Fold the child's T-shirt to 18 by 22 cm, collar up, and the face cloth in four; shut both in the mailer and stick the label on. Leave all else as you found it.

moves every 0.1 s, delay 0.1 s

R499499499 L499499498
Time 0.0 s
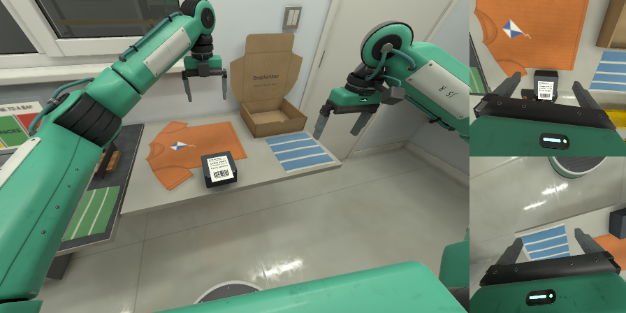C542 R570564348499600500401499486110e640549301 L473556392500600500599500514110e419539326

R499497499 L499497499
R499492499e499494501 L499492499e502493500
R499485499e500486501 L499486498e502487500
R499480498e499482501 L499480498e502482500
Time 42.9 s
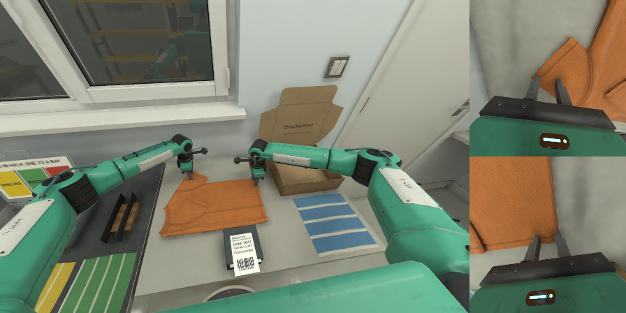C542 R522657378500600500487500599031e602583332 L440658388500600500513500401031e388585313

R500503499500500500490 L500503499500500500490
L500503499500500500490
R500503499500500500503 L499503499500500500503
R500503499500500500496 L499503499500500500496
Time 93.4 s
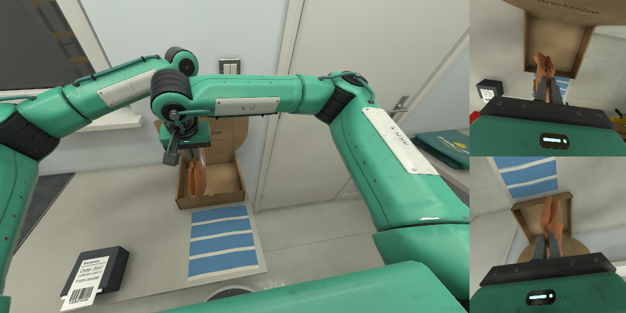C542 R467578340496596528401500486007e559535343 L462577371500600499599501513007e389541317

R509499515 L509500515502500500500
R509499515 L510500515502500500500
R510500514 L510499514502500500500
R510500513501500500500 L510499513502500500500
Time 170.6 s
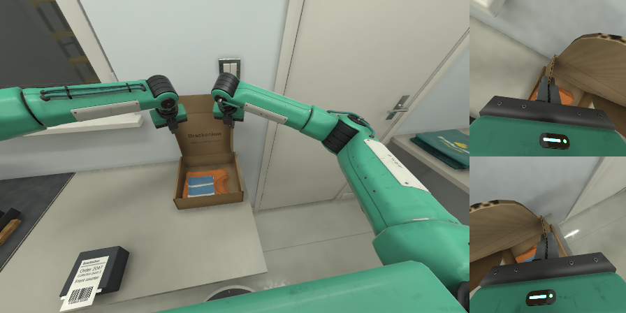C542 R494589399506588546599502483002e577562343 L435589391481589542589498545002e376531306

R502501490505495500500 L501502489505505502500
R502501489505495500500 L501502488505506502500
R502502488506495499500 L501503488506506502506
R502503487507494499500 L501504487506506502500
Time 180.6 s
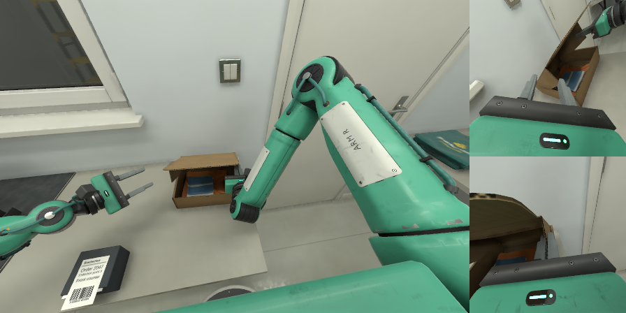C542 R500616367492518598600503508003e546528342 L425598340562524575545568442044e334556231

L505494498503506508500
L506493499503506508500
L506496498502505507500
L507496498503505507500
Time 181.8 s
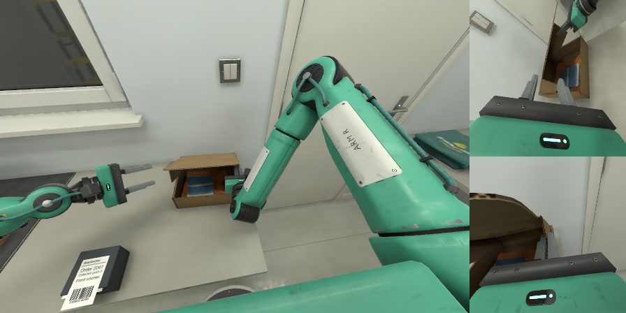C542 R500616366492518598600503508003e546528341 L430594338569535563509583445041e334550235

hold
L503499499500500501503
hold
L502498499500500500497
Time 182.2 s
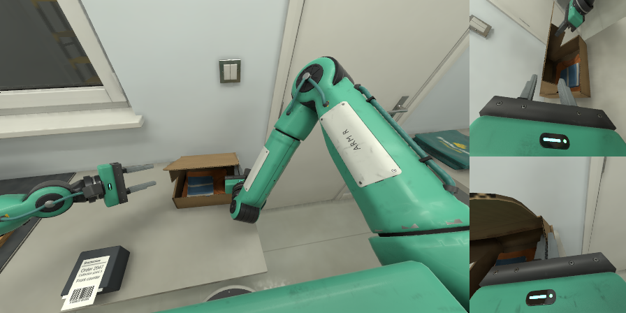C542 R500616367492518598600503508003e546528342 L431594339569536563506584445044e334550236

hold
hold
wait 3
L503499498
L503499498501500500503
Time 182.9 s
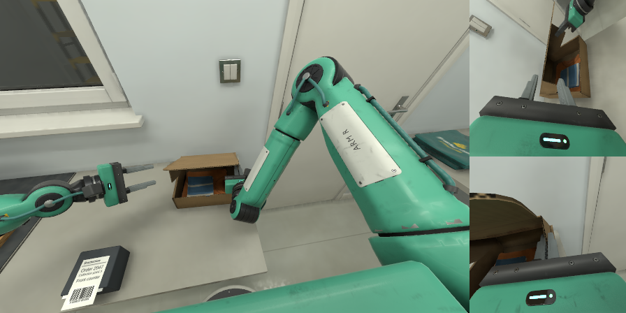C542 R500616367492518598600503508003e546528342 L431594338569536562506583445041e334550236

hold
L502499499500500500497
hold
hold
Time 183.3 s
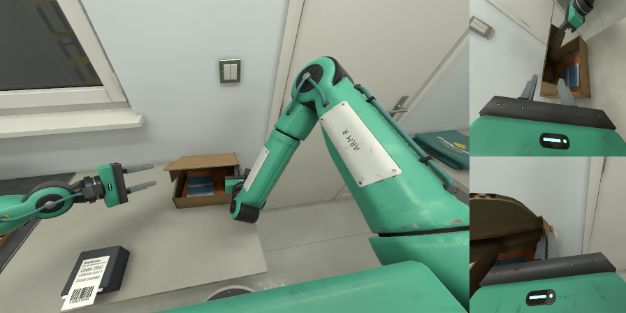C542 R500616367492518598600503508003e546528342 L431594338569535563506584446043e334550236

hold
L507497502499501500500
L512495506498502500497e502498518
L518496507499502500507e503495524
L521498506499501500497e504492527
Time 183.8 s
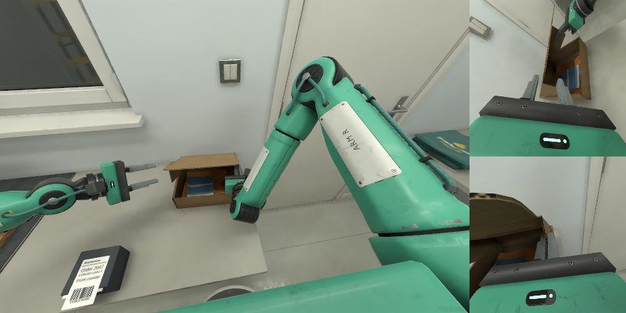C542 R500616367492518598600503508003e546528342 L434593340570536561505583444038e335549240

L522498504
L521499503
L521500502
L521501502
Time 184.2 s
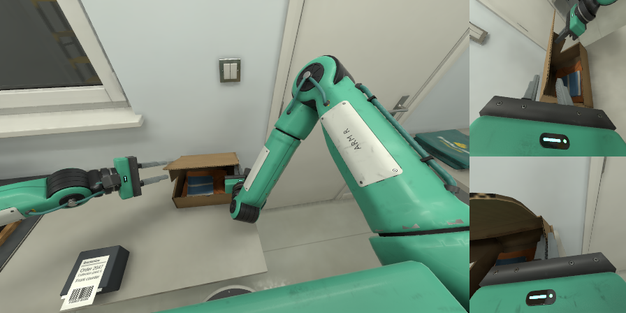C542 R499616366492518598600503508003e546528341 L442592342571537560504582443035e336548249

L520500501
L512500500501500500503
hold
L501499499500500500497
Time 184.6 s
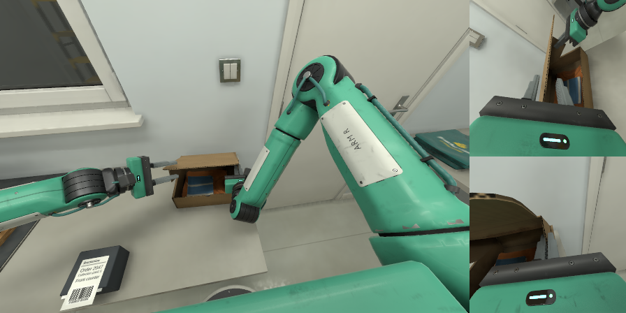C542 R499616366492518598600503508003e546528341 L449593343571537560505582444036e337556255

hold
L502499499500500500496
hold
L501499499500500500496
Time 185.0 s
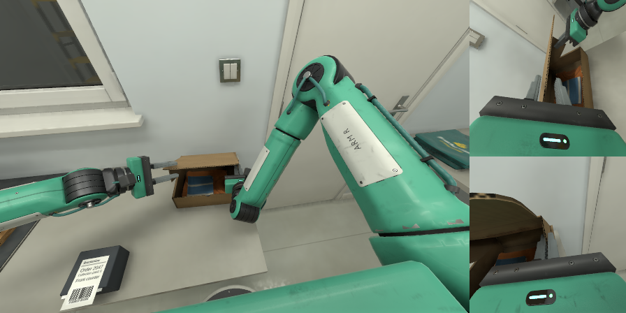C542 R499616366492518598600503508003e546528341 L449593343571537560505582444029e337556255

L501499499
L501499499500500500496
hold
L502499499500500500496
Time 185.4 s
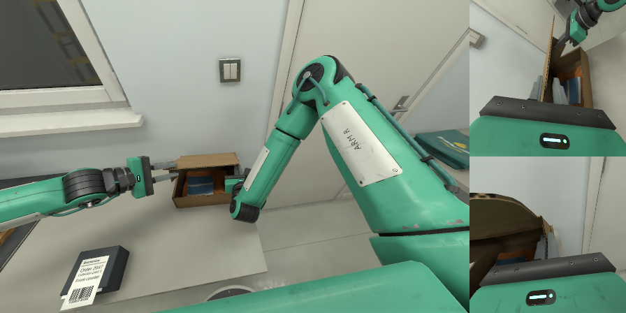C542 R499616366492518598600503508003e546528341 L449593343571537560505582443021e337555255

hold
L502499499500500500496
hold
hold
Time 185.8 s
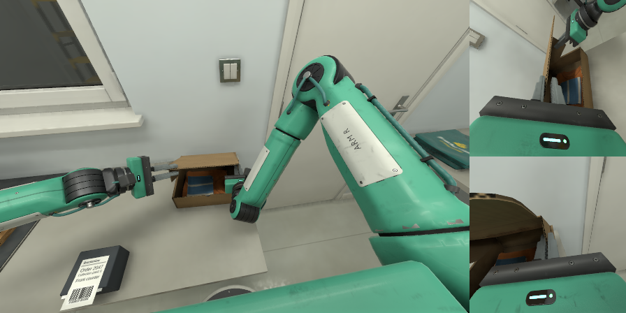C542 R499616366492518598600503508003e546528341 L449593343571537560505582443013e337556255

L501500499500500500496
hold
L501500499500500500497
hold
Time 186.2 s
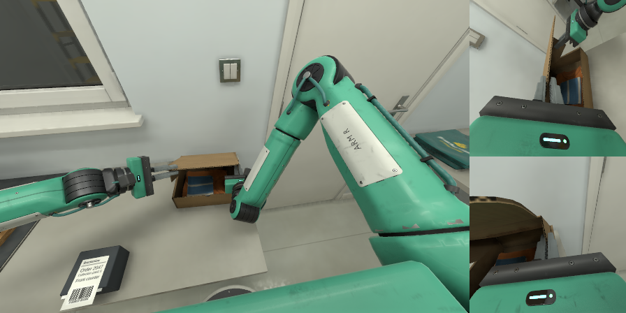C542 R499616366492518598600503508003e546528341 L449593343571537560505582443009e337556255

L501500499500500501497
hold
hold
L502501498
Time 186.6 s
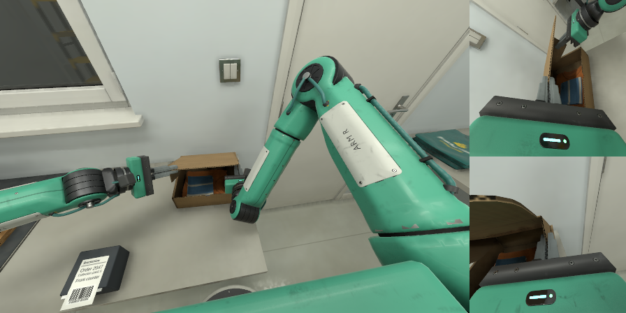C542 R499616366492517598600503508003e546528341 L449592343571536560505583444002e337556255

hold
L502501498499500501506
hold
hold
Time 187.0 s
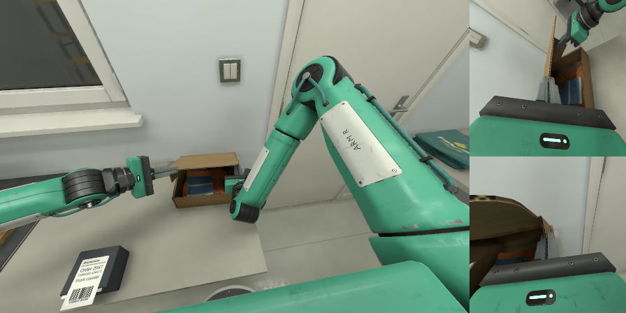C542 R499616366492517598600503508003e546528341 L449593343571536560505583444002e337556255

hold
R501499499499501501525
hold
R501499499500500500500
hold
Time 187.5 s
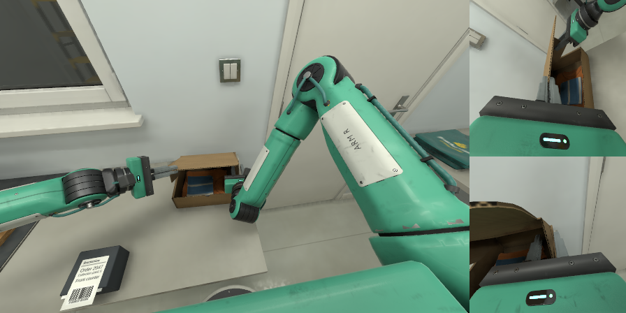C542 R499616366492518598600504507028e546528341 L449593343571536560505583444002e337556255

hold
hold
R501499496
R503498487
R504497479500499501500
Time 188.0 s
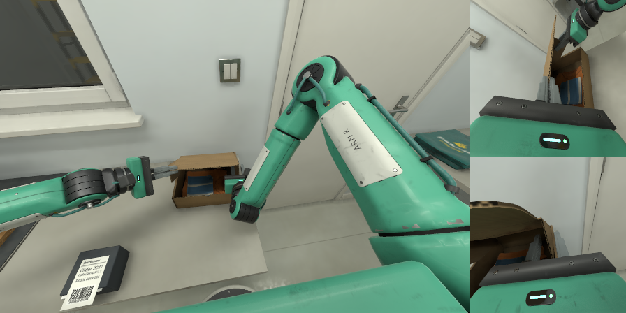C542 R499616366492518598600503507028e546528341 L449593343571536560505583444002e337556255

R504495474
R505495475500501500500
R509497485498504500500
R515498496496506500500
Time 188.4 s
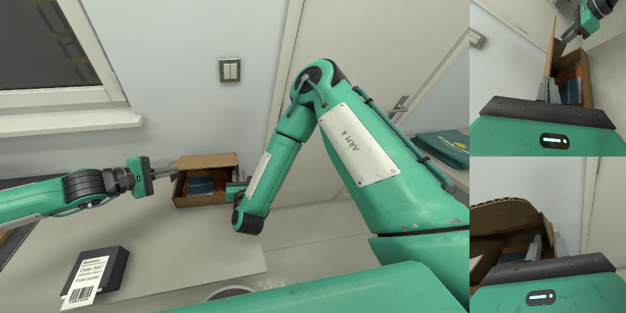C542 R501614356492518598600504508028e545530342 L449593343571536560505583444002e337556255

R526499502495509500500e519495501
R536499503494510500500e527492500
R542499504493510500500e536490499
R544500504493511500500e540491498
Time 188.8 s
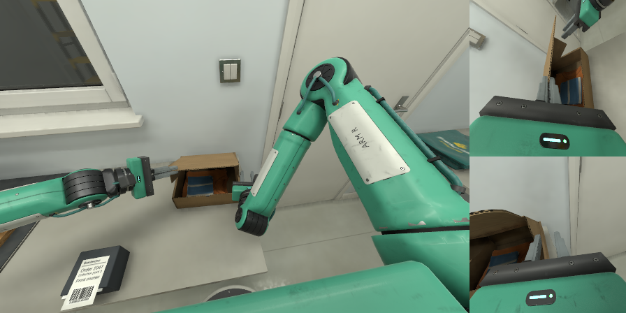C542 R511614356503525597600504495028e553528342 L449593343571536560505583444002e338556255

R541500504493512500500e545496498
R533500504492510500500e547502496
R521499503492503496500e539497495
R511498503492495493503e530493492
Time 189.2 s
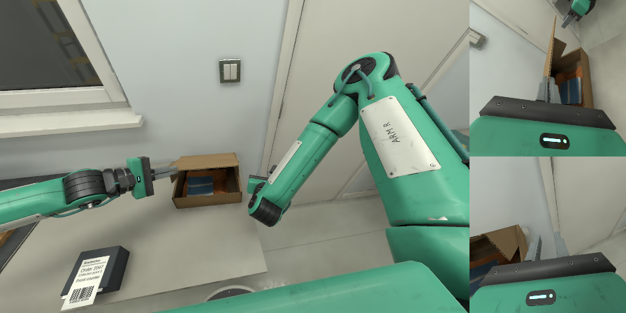C542 R528614358518536591598502479028e572526341 L449593343571536560505583444002e337556255

R506497503491491491500e529491490 L501500499500500500500
R506497503491490490500e532492490
R506496502491490490497e533494489
R506495502491489490500e533494486
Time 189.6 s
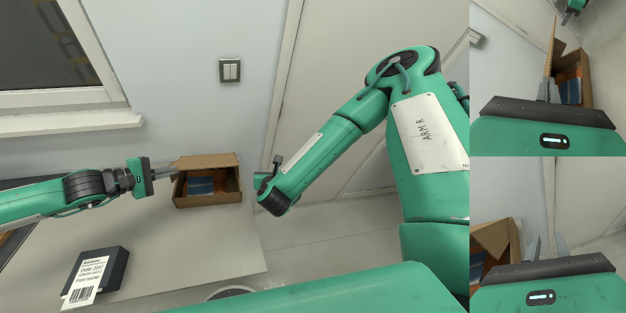C542 R531614360514546588599487490031e585523337 L449593343571536560505583444002e337556255

R505495502491489490500e532494486
R504494503491489490497e530495485
R504494503490489490500e528495485
R504494502490489490500e527496485
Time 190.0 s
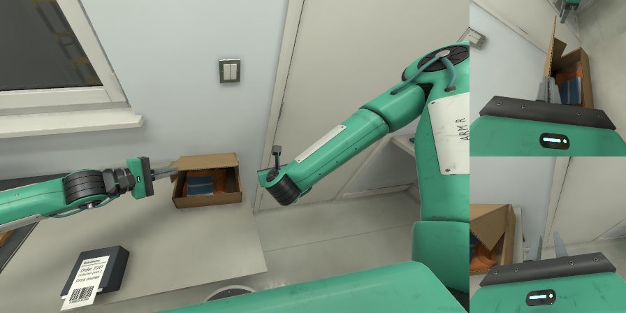C542 R533611361508556582596472509025e599521330 L449593343571536560505583444002e337556255

R503493502491489490500e524497486
R503492503491489490500e521498486
R503492503490489490500e518498487
R503492503490489490503e516499489
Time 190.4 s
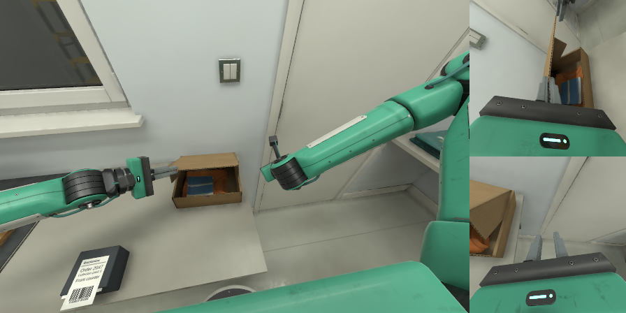C542 R534608363505567574587461529025e609519324 L449593343571536560505583444002e337556255

R502492503491489490500e513500492
R502492503491488490497e510501493
R502492504491489489500e507502496
R501492505491489490497e507503497
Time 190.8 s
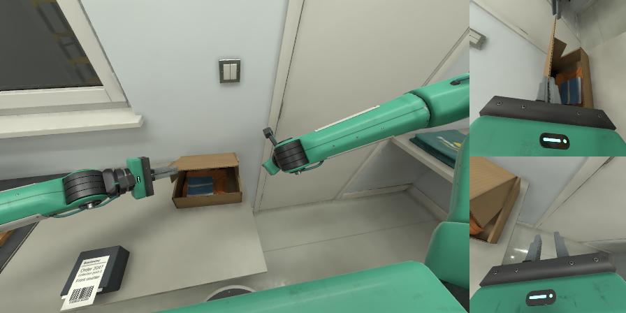C542 R535606364504576565574454549023e615519320 L449593343571536560505583444002e337556255

R499492506492487493500e510508496
R498491506493486496497e514509494
R497491506494485498500e513506493
R495491508495485500497
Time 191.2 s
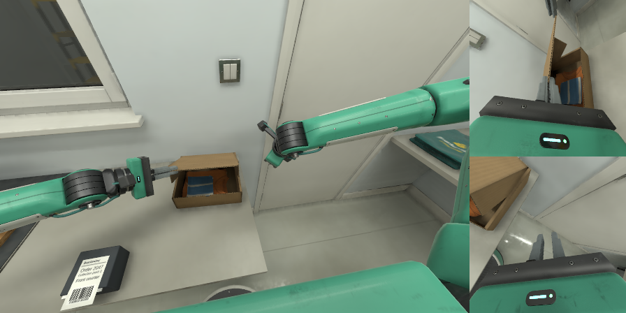C542 R535602367502583555558454567017e619521317 L449593343571536560505583444002e337556255

R494491509495485500500
R493490509496485500497
R492490509496486500500
R491491510495486500500
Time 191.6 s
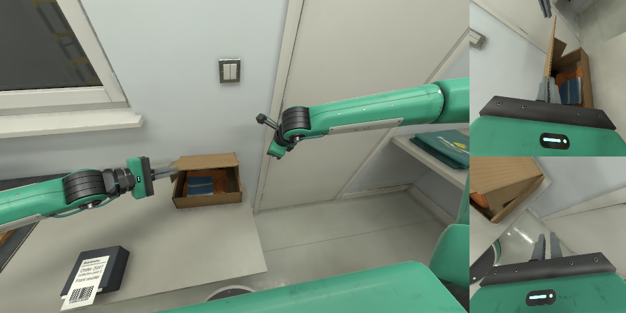C542 R532598371490587548540459582011e622522315 L449593343571536560505583444002e337556255

R490491510495486501500
R490490510496487501497e494498504
R491491510496488500500e493497505
R491491509496488500500
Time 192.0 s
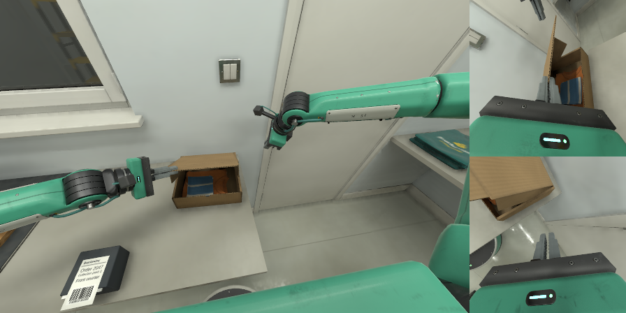C542 R528594376481590539523466591006e621521316 L449593343571536560505583444002e337556255

R491492509497489500500
R491492509497489500497
R492492508497490500500
R492492508497491500500
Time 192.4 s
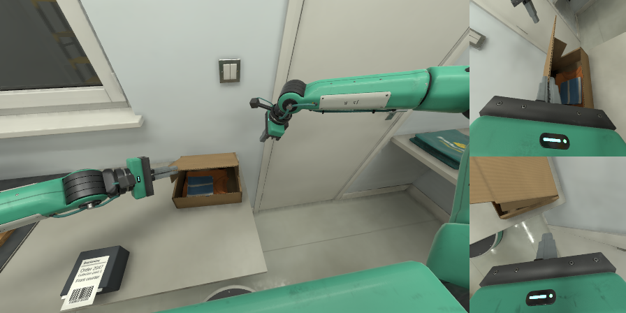C542 R524591380475592530506471595000e618521318 L449593343571536560505583444002e337556255

R493493507497492500500
R494494506498493501500
R497496503499496500500
R500498500
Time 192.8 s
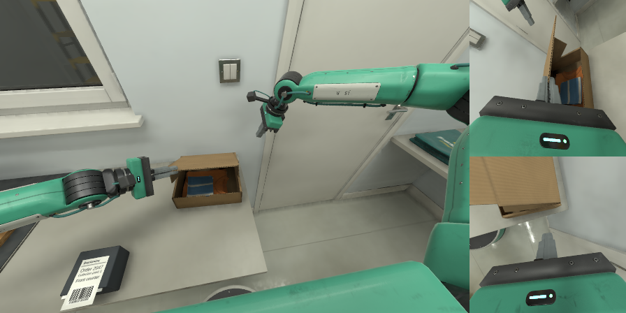C542 R521588384472593522495475597000e615522321 L449593343571536560505583444002e337556255

hold
hold
L501500499502500501504
L501500499505500501500
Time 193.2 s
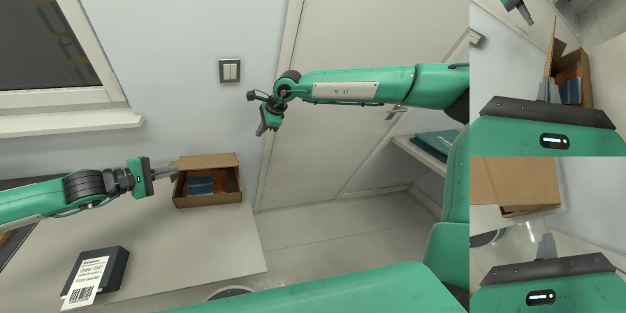C542 R520588384472593522493475597000e614522322 L449593343571536560505583444002e337556255

L501500500507500501500
L501499500508500501500
L501499500509500501500
L501499500511500501500e501528493
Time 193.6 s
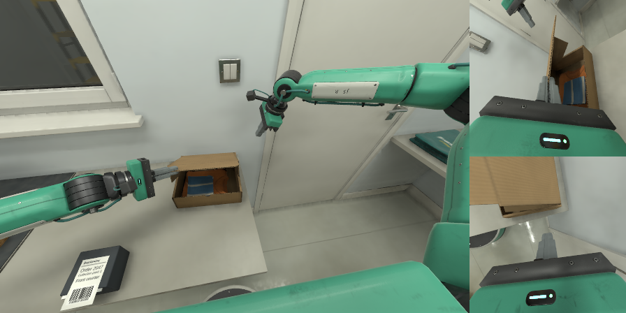C542 R520588384472593522493475597000e614522322 L449593343571532563504587451002e337562253

L501500500512500501500
L500500500512500501500e503531491
L500499501512500501500
L500499502513500501500
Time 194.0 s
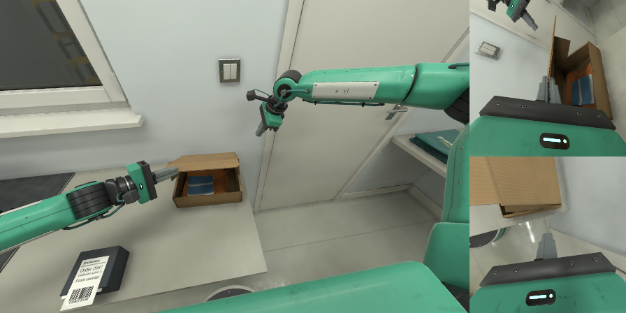C542 R520588384472593522493475597000e614522321 L449594343570523567502594465002e337573250

L500499502514500501500e508536490
L501499502514500501500
L500500502514499501500
L500500503514500501500
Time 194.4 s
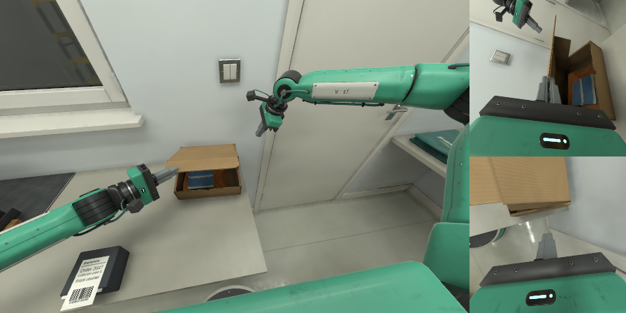C542 R520588384472593522493476597000e614522321 L449594344570513570501598480002e340586245

L500500503513500500500
L500499503513500500500
L500499503513500501500
L501500503512500501500
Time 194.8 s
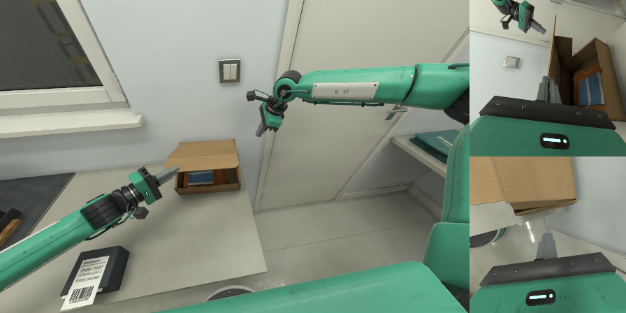C542 R520588384472593522494475597000e614522322 L448595346570500571499600500003e344598241

L501500503511500500500
L501500503510500500500
L500499503509500500500
L500499502508500500500
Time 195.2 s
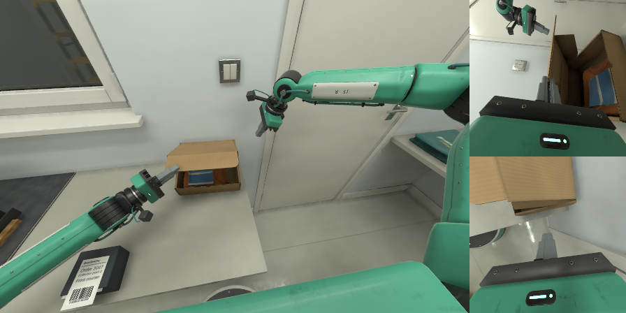C542 R520588384472593522494475597000e614522322 L448596347570491571498599515002e348606239

hold
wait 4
L500498499
hold
L500498499502500500500
